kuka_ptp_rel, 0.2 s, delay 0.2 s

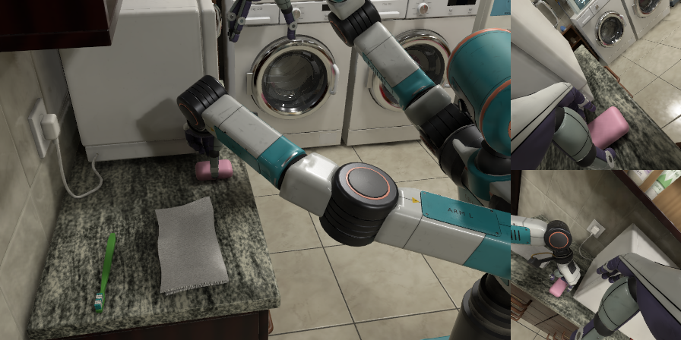R joints 158 53 -83 90 98 -106 38, 518 -274 296, 0 0 -100, 100 0 0, 93, tips 15 -10 122, 21 103 119, 4 105 123, -13 105 119, -28 101 98. L joints 120 -12 -79 40 113 -74 -38, 630 -239 37, 0 0 -100, 1 100 0, 42, tips 15 -5 122, 15 -89 122, 7 -36 87, -8 -31 78, -18 -32 70. Torso joints 113. Camera 679 613 592, -13 -82 -56, -99 16 0

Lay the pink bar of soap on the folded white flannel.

R: PTP_REL {A1 -0.04, A2 0.03, A3 -0.01, A4 0.05, A5 0.00, A6 0.03, A7 0.02}
L: PTP_REL {A1 -0.11, A2 0.28, A3 -0.40, A4 0.55, A5 0.20, A6 0.37, A7 0.12}
L: GRIP(42.4)
